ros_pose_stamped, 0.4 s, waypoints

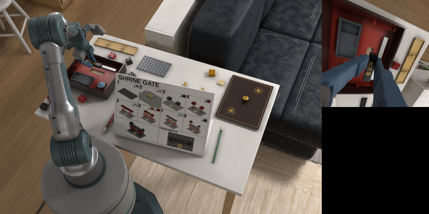R 614 95 89, 20 -7 -98, 91 -35 21, 18. Base. Camera -528 -422 1376, 56 10 -82, 7 -100 -7
pose: {position: {x: 0.6145, y: 0.0948, z: 0.0892}, orientation: {x: 0.819, y: 0.565, z: 0.061, w: 0.086}}
gripper: {position: 0.0183}
base: {forward: 0.0000, left: 0.0000, turn_left: 0.000}

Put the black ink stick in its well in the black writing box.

pose: {position: {x: 0.6147, y: 0.0935, z: 0.0823}, orientation: {x: 0.819, y: 0.564, z: 0.063, w: 0.080}}
gripper: {position: 0.0003}
